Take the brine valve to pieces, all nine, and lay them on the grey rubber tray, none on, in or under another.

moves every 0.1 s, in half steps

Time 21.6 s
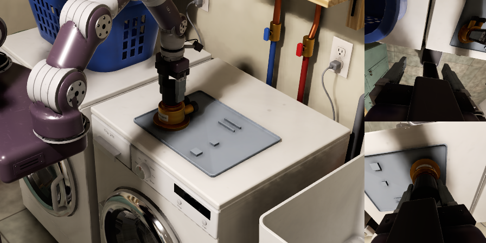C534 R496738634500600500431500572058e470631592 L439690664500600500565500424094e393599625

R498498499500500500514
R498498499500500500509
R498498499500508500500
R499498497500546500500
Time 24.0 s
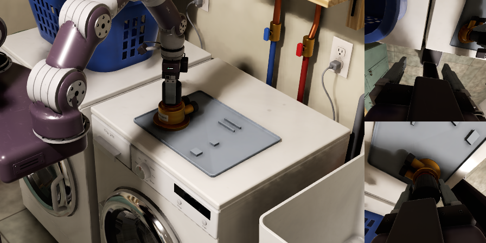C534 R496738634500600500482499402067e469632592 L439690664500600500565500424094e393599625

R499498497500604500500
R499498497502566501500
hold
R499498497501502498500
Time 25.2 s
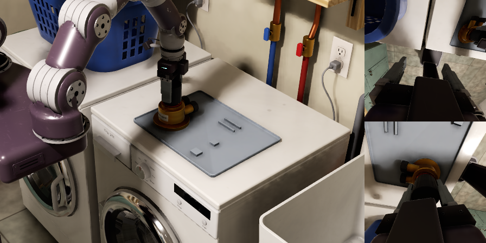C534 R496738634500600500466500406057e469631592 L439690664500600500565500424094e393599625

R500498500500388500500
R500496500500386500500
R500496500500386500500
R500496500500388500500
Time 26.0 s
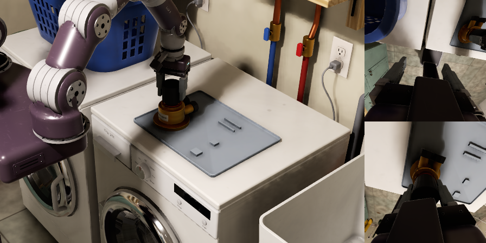C534 R496738634499600500597500476057e469632591 L439690664500600500565500424094e393599625

R500494500500390500500
R500494500500388500500
R498494499500388500500
R498492499500390500500
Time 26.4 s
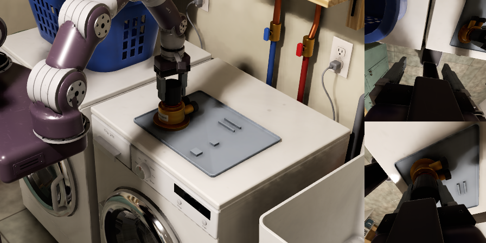C534 R496737634500600499588500547057e469631591 L439690664500600500565500424094e393599625

R498492499500390500500e503492503 Le502502501
R498492499500390500500
R498492499500390500500
R498492499500388500500
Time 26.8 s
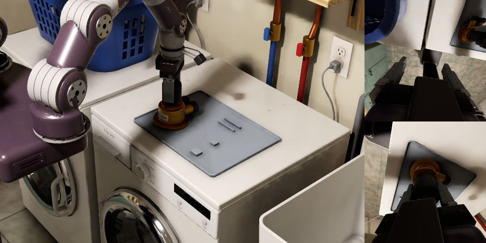C534 R496737634500600499515500599057e469631592 L440690664500600500565500424094e393599625

R498490499500390500500
R498490499500390500500
R498490499500396500500
R498490499500436500500
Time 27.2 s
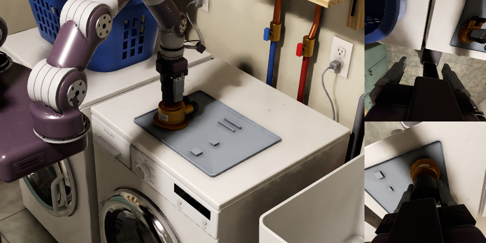C534 R496736634501600500438500579057e469630592 L439690664500600500565500424094e393599625

R499496497500476500500
R499500497
hold
hold
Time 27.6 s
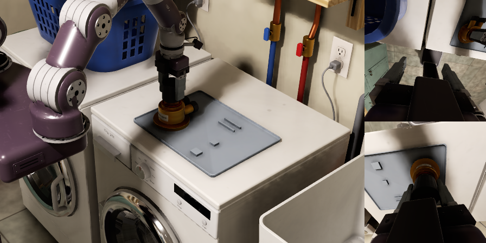C534 R496736634501600500430500572057e469630592 L439690664500600500565500424094e393599625

hold
hold
R497498497
hold
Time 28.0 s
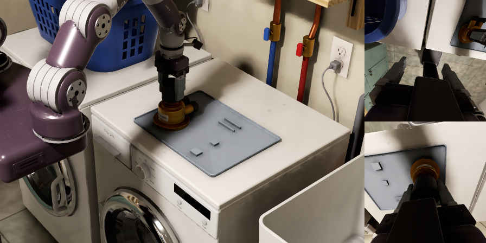C534 R496736634501600500430500572057e469630592 L439690664500600500565500424094e393599625

R499498497
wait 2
R499484497
R499468497
R499456497
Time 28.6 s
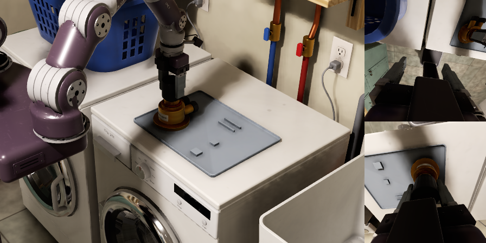C534 R496733634501600500430500572057e468628590 L439690664500600500565500424094e393599625

R499452497
R498460499
R498472499
R498488499
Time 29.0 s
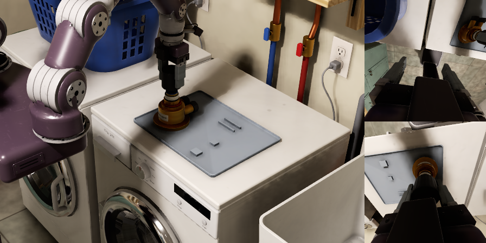C534 R496725633501600500430500572057e467624588 L439690664500600500565500424094e393599625

hold
hold
R499498497
R503496495500502500500
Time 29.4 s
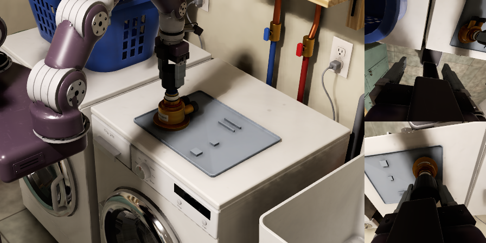C534 R496725634501600500431501572057e467624588 L439690664500600500565500424094e393599625

R517496486500510500500
R538496475502522501500
R563498458500536500500
R582498445500548500500
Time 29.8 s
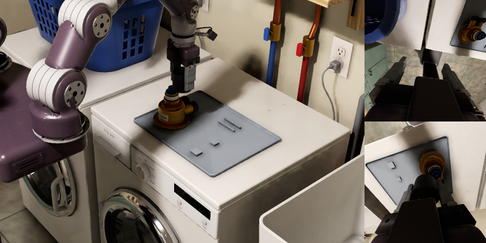C534 R504725629500600500443500582057e471624585 L439690664500600500565500424094e393599625

R592496439500554500500
R592496439499554497500
R592496439499554497500
R591498441499554497500
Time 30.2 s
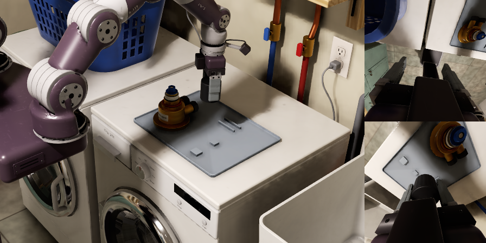C534 R526724614500600500485500599057e482626578 L439690664500600500565500424094e393599625

R586512443499558497500
R580530446499564497500
R563552458501566498500
R545570470501568498500
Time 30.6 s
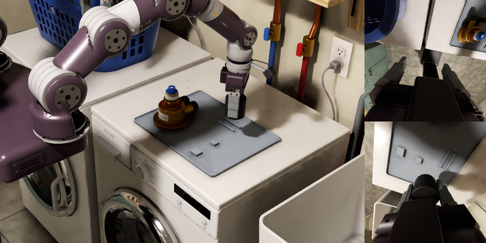C534 R542733605500600500532500595057e492635574 L440690664500600500565500424094e393599625

R523584484499564497500
R510590493499560497500
R501582498501552498500
R498566499501540498500
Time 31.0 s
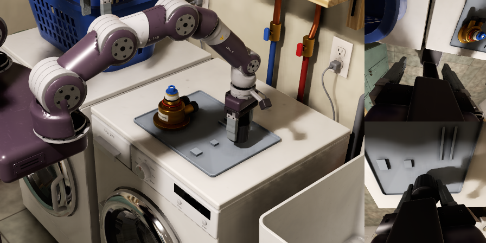C534 R544751603500600499568500574057e498648575 L440690664500600500565500424094e393599625

R497548501501528498500
R497530501501518498500
R497512501
hold
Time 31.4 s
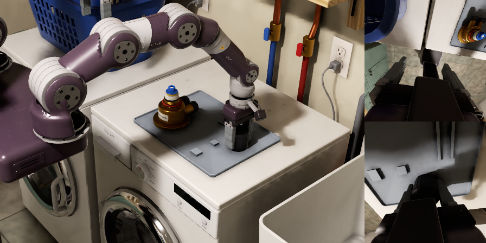C534 R544757603501600500575500566057e499653576 L439690664500600500565501424094e393599625

R498498499500500500500
hold
R498500499500500500514
R498500499500500500513
hold
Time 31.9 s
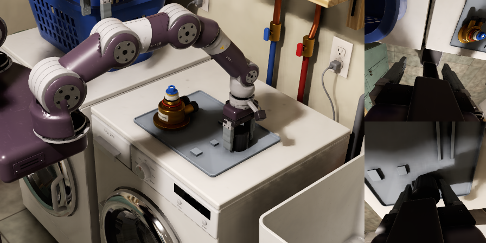C534 R544757603500600499575500566071e499654576 L439690664500600500565501424094e393599625

hold
R498494499
R498476499
R497454501
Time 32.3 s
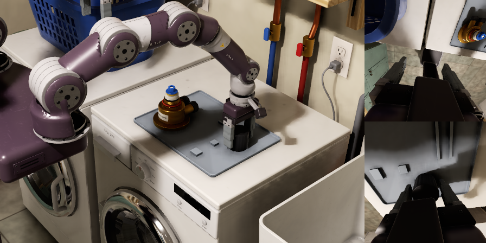C534 R544754603500600500575500566070e499652576 L440690664500600500565501424094e393599625

R497424501500508500500
R498404499500522500500
R497400501500546500500
R489408506499568502467
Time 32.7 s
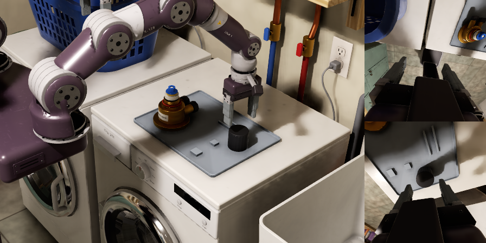C534 R544735604501600500589499545070e495640573 L439690664500600500565501424094e393599625

R467426520499578502500
R442448535499578502500
R421472547500574500500
R409488555500570500500
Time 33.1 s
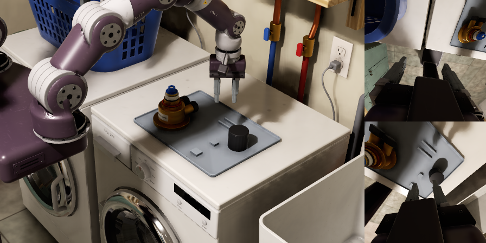C534 R531726612501600500600499491037e487630576 L440690664500600500565501424094e393599625

R403498557499566502500
R403502559501560503500
R403506559501556503500
R405506558501556503500
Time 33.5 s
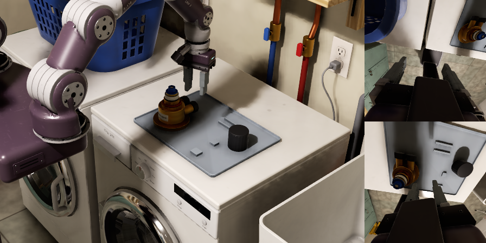C534 R514726623500600499588500453037e476626582 L439690664500600500565501424094e393599625

R415504551502552501500
R425504545500544500500
R446502530499530502500
R465500519501520503500
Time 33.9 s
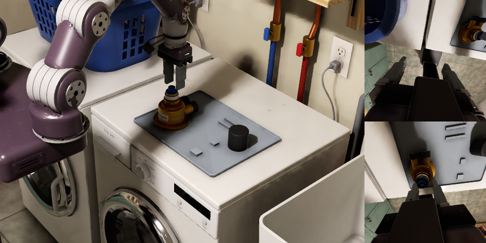C534 R498727633500600499568499427037e468625588 L439690664500600500565500424094e393599625

R482500510502510501500
hold
R499498497
hold
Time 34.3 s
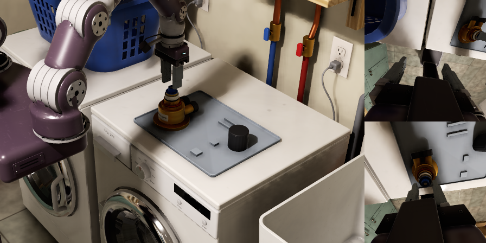C534 R496727634500600500566500425037e467625589 L439690664500600500565500424094e393599625

R499500497
R499508497
R499518497
R499518497
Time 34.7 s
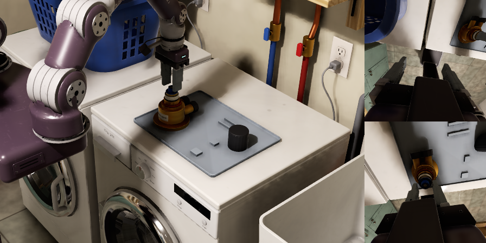C534 R496730634500600500566500425037e468626589 L439690664500600500565500424094e393599625

R499514497
R499508497
hold
hold
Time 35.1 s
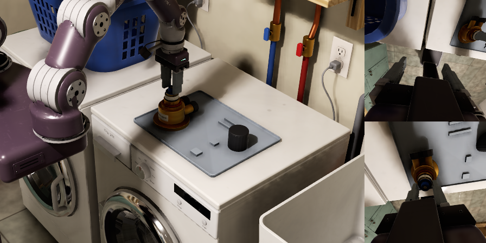C534 R496732634500600500566500425037e468628590 L439690664500600500565500424094e393599625

R499498497500500500479
hold
hold
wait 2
R498492499500500500493
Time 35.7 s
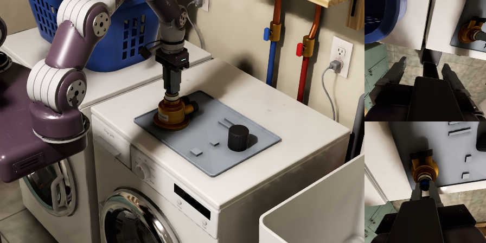C534 R496732634500600499566500425021e468628590 L439690664500600500565500424094e393599625

R498486499500500500504
R499480497
R499474497
R499472497
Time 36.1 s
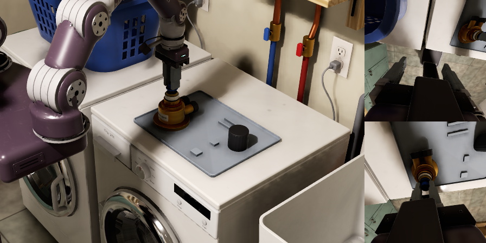C534 R496728634500600499566500425021e467625589 L439690664500600500565500424094e393599625

R499476497
R499484497
hold
hold
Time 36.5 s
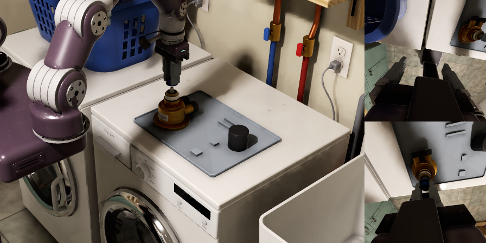C534 R496725634500600499566500425021e467624587 L439690664500600500565500424094e393599625

hold
hold
R518498495
R542496491
R568496487
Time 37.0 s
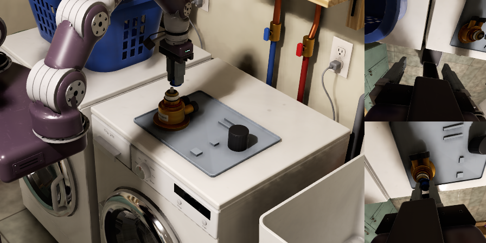C534 R499725633500600499566500425021e469625587 L439690664500600500565500424094e393599625

R589500484
R596516482
R588536481
R566562486
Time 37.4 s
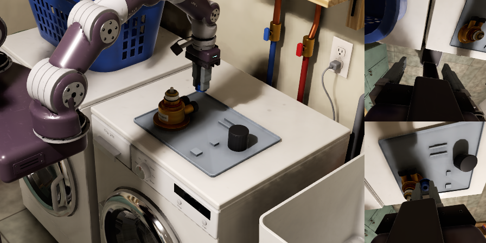C534 R520728630499600499566500425021e480633586 L440690664500600500565500424094e393599625

R542584491
R520594494
R505592498
R498580499
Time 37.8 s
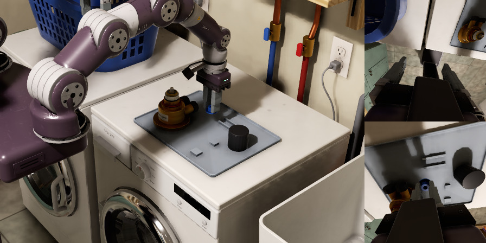C534 R526745628499600499566500425021e487648589 L439690664500600500565500424094e393599625

R496564498
R498542499
R498526499
hold
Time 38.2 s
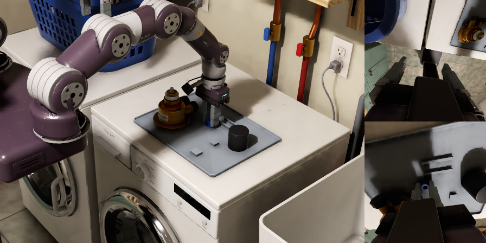C534 R526758629499600499566500425021e488655590 L439690664500600500565500424094e393599625

R498502499
hold
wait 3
R499498497500500500514
R499498497500500500511
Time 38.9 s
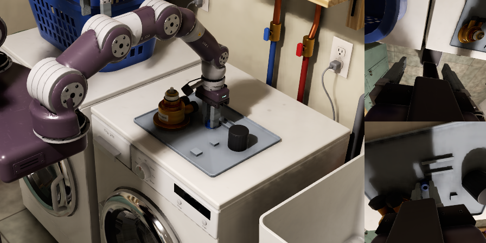C534 R526758629500600499566500425021e488656591 L439690664500600500565500424094e393599625

hold
R498498499
R498490499
R498472499
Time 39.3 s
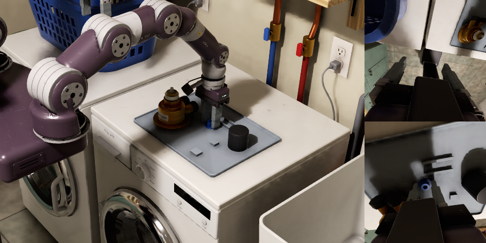C534 R526757629500600499566500425032e488655590 L439690664500600500565500424094e393599625

R498448499
R496422498
R496404498
R494398499
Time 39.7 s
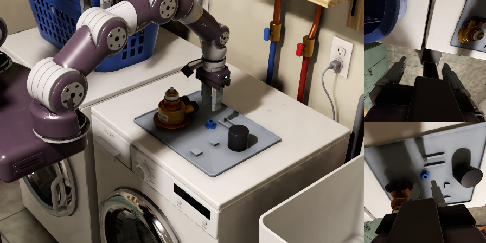C534 R526740629500600500566500425032e486644588 L439690664500600500565500424094e393599625

R474408504500500500514
R446428508
R420454512
R406478514
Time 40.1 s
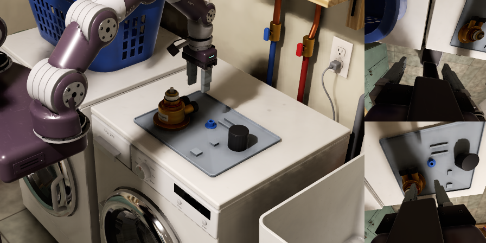C534 R513727631501600500566500425046e477631586 L439690664500600500565501424094e393599625

R407496515
R422504512
R439506507
R458504505
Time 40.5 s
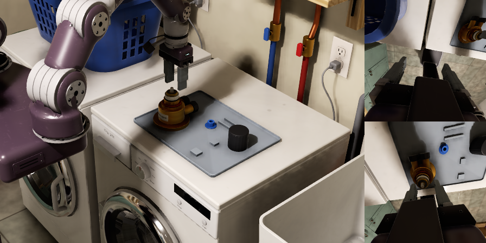C534 R498728633500600500566499425046e469626588 L439690664500600500565500424094e393599625

R478502501
R491498500
R496498498
hold
hold
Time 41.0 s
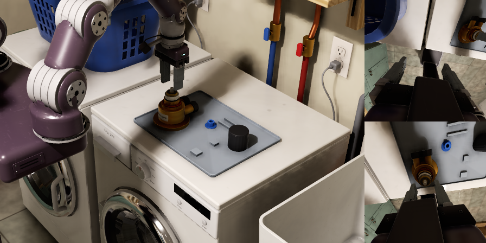C534 R496728634500600500566500425046e467626588 L439690664500600500565500424094e393599625

R498514499
R498528499
R498528499
R498522499
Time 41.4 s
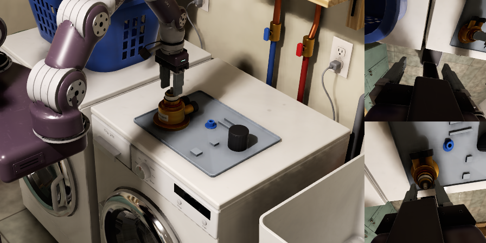C534 R496733634500600499566500425046e468628590 L439690664500600500565500424094e393599625

R498512499
R499504497
hold
R499498497500500500482
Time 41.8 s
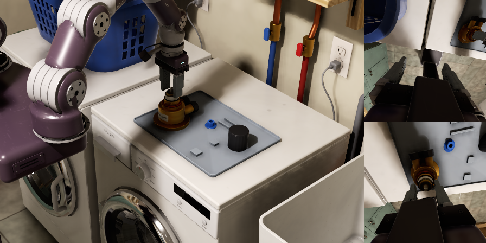C534 R496734634500600500566500425044e468629590 L439690664500600500565500424094e393599625

hold
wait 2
R499498497500500500494
R499494497
R499488497
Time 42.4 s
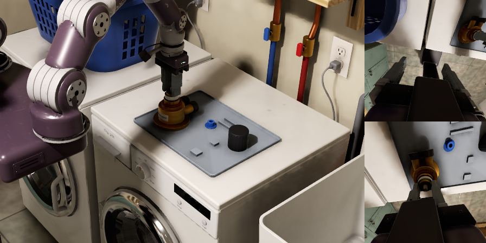C534 R496734634500600499566500425032e468629590 L439690664500600500565500424094e393599625

R498480499
R498472499
R500468500
R500468500
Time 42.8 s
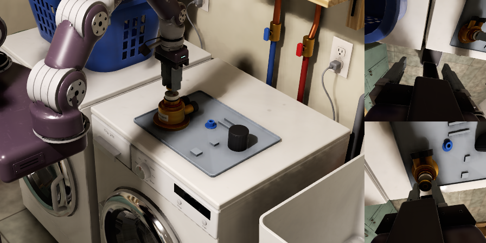C534 R496729634500600499566500425032e467626589 L439690664500600500565500424094e393599625

R500478500
hold
R499498497
hold
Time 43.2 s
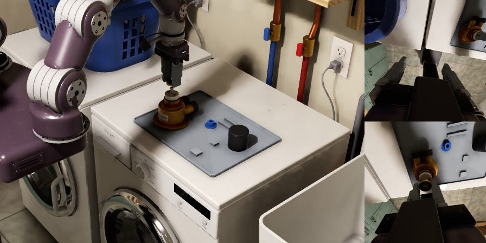C534 R496726634500600499566500425032e467625588 L439690664500600500565500424094e393599625

R500498496
R509498484
R521498468
R537498449
